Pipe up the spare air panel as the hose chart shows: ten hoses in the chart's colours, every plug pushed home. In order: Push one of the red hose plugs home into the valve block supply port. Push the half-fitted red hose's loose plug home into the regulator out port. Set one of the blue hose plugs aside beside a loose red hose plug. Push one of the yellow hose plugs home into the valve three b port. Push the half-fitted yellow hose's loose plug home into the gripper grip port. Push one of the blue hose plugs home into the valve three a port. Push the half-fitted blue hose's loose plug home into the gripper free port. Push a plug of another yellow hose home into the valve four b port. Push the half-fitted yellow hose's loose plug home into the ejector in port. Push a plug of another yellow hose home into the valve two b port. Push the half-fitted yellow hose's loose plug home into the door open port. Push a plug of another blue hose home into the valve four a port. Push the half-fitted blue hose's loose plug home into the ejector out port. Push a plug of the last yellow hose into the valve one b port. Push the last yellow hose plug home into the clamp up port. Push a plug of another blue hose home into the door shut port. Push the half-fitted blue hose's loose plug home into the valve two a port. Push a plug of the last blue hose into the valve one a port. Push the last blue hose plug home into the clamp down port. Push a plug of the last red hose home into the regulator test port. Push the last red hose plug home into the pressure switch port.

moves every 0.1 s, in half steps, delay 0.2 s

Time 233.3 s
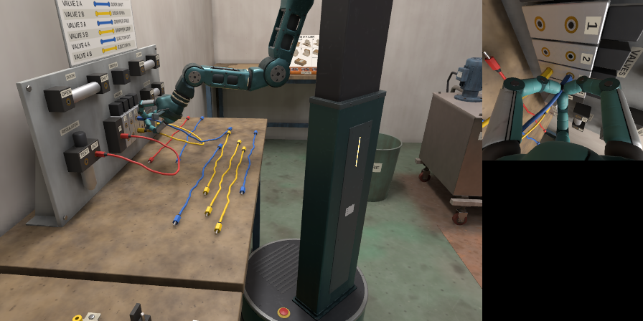C524 R417580524415541534483419556008t500487636i510506635m489506636e527544529

R487498499t500503499i498499499m504498498
R482498501t500500501i502501502m500500501
R475496503
R470496505
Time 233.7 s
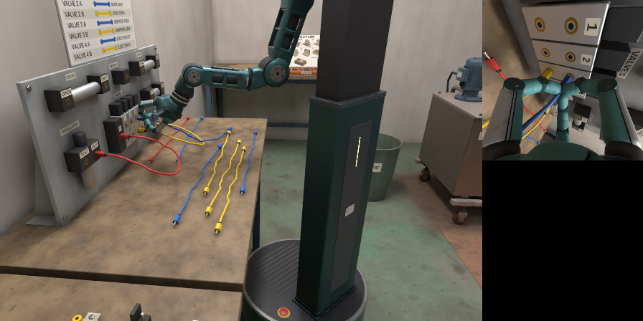C524 R416580524415541534482419556004t500488635i507504633m490506635e526543529

R470498505t500501500m502499500
R468496504501500503500t500502499i500500501m504498499
R466496503t500503499
R467496501i499499501m505497498
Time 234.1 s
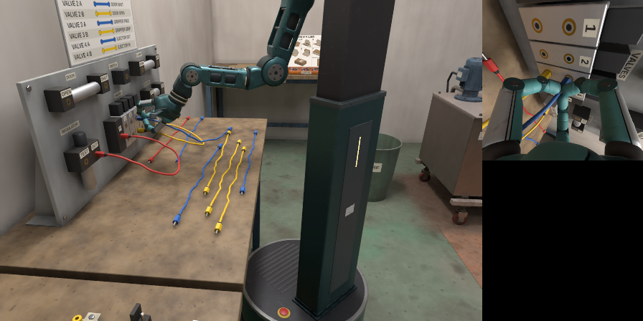C524 R415580524416542534482419556006t500487635i507504632m489506635e524543529

Ri498499501m506496498
R476496501t500504499i498499500
R477494499t500505499i497498500m508496497
Rt500505498i497498499m508495496
R475492498t500506498m509495496
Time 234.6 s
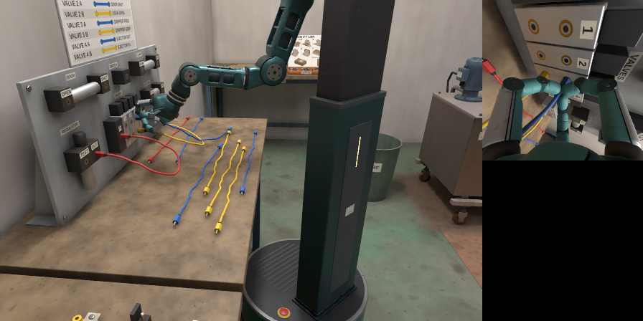C524 R414580524416541534483419555006t500488634i507504632m489506635e523542529

Ri496497498m510494495
R481492499m509495495
R490492498i497498499m509495496
R494494498t500505498i498499499m508496496
Rt500504498i499500500m506496497
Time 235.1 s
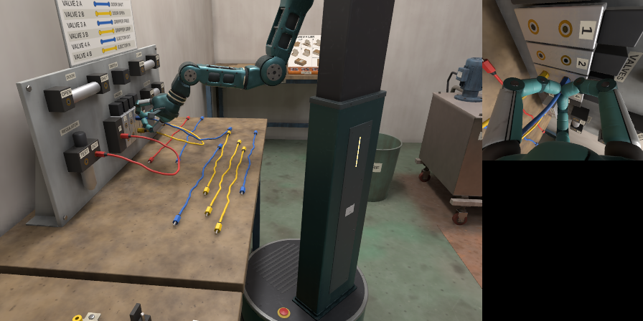C524 R414580524416541534483419555005t500488635i506503633m489506635e523543529

Rt500503499i501500501m505497498
Rt500502499i502501502m504498498
hold
R494496498t500501500i503502502m502499499
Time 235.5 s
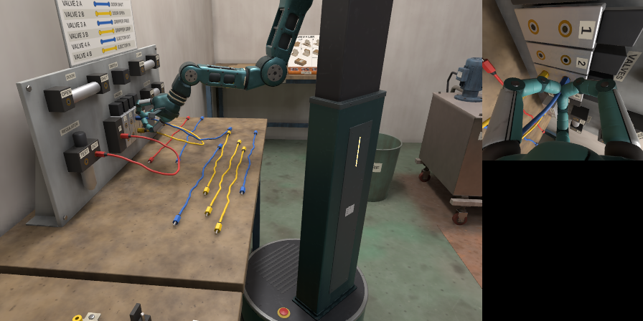C524 R414579524415541534483419555005t500488636i506503633m489506636e524543529

R496496498t500496500i507504502m498501500
R499496497t500490501i512507502m492504500
R503500499t500488502i512507501m490505500
R509502499t500492500
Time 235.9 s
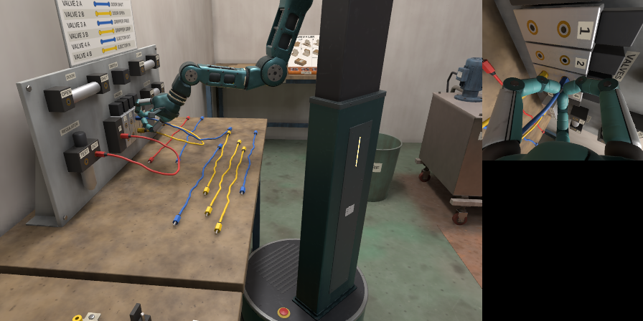C524 R414579524415541534483418555010t500486636i511506635m488507636e524543529

R513500499
R514498497
R515496495
R516488492
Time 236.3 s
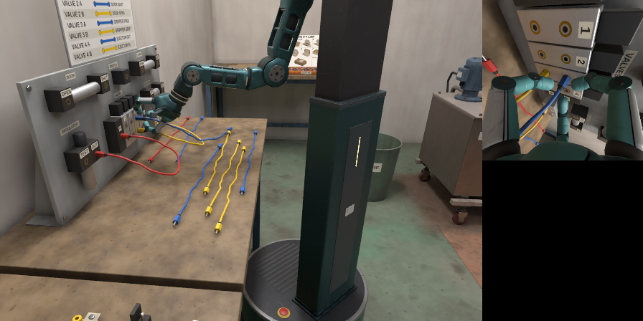C524 R416579523415541534483418555031t500476636i520512636m479512636e526543529

R521478485
R530474484498504499500
R536474496497510501500
R538478514495516502500
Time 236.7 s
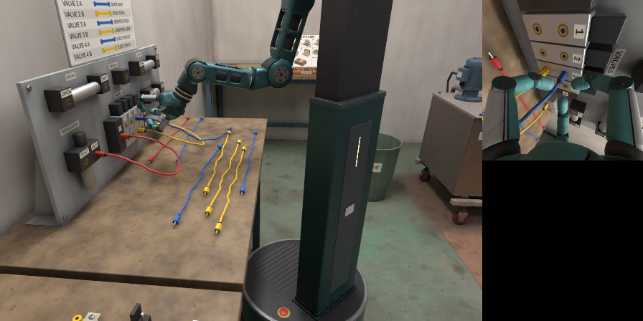C524 R420576521415541534483419556032t500476636i521512636m479512637e529544529

R538486533491522501500
R538492544488528502500
R538496550488532504500
R536500554490534504500
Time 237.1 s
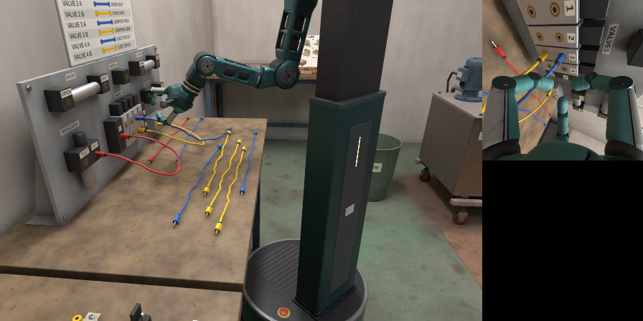C524 R429572525420542543492422562032t500476636i521512636m479512637e535545530

R536500554488534504500
R538500555488534504500
R537500557488534504500
R537500557488534504500
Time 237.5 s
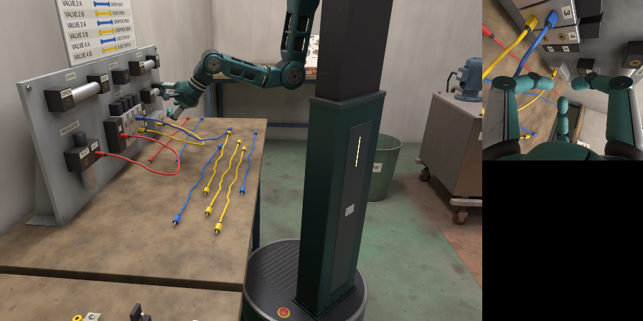C524 R437571537432545557510428569032t500476636i521512636m479512637e540546532

R538500555488534504500
R539500553490534504500
R539500553490534504500
R539500553488536504500
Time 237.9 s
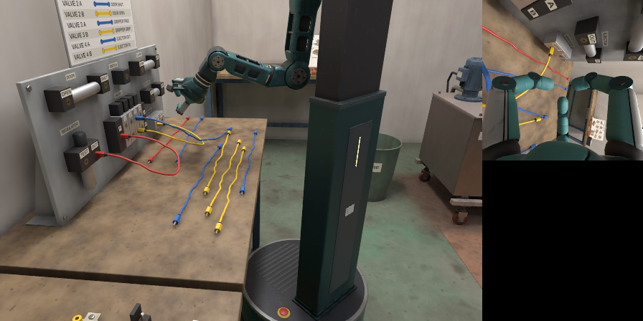C524 R446572550447550568530436570032t500476636i521512636m479512637e545547534

R537500552488536504500
R537500552490536504500
R537502552490536504500
R538502550490536504500
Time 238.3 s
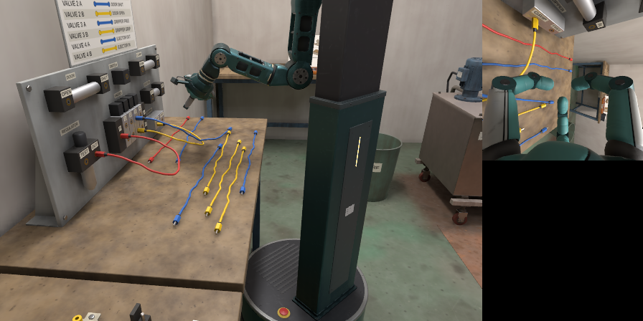C524 R455572562465556575550443565032t500476636i521512636m479512637e547547535

R537500548490536504500
R537500548490536504500
R537500546489536506500
R538500544491536507500
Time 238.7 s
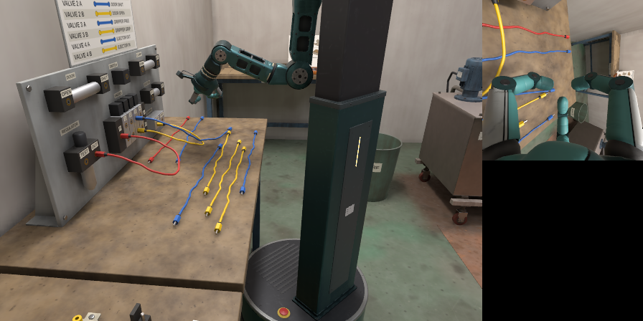C524 R463572573484561577568450554032t500476636i521512636m479512637e548547535

R541500543491536505500
R540500538491536505500
R540500538491536507500
R539500536491534507500
